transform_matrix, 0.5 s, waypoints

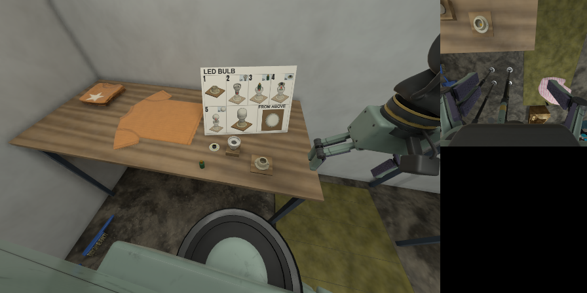R 460 -213 251, 0 0 -100, 0 -100 0, 120. Base. Camera 230 17 542, 61 14 -78, 23 -97 0
matrix: 1.000 0.000 0.000 0.460 0.000 -1.000 0.000 -0.213 0.000 0.000 -1.000 0.251; gripper: 0.120
base: 0.000 0.000 0.000

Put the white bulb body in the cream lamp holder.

matrix: 0.999 0.038 0.001 0.479 0.038 -0.999 0.001 -0.184 0.001 -0.001 -1.000 0.238; gripper: 0.112
